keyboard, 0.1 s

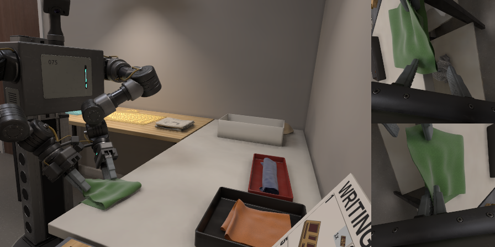R -284 363 676, 68 73 -6, 69 -67 -29, 4. L -238 387 787, 42 68 -60, -39 73 56, 58. Base. Camera 1161, 1 22 98, 100 -5 0

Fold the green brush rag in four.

R> x4 L> d4 s3
